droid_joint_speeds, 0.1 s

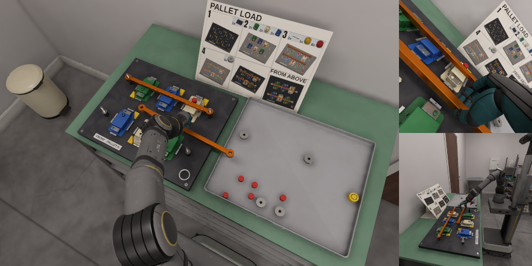R joints -67 32 -27 97 -26 31 69, 469 311 79, 0 0 -100, 100 -5 0, 11, tips 13 28 104, 20 51 105, 5 51 105. Torso joints 541. Base. Camera 162 25 869, 36 26 -90, 47 -88 -7

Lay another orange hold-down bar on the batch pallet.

[-0.17, 0.13, 0.13, -0.41, 0.05, 0.35, 0.05, 1.00, 0.000, 0.000, 0.000, 0.000, 0.000, 0.000, 0.000, 0.000, 0.000, 0.000, 0.000, 0.000, 0.00]
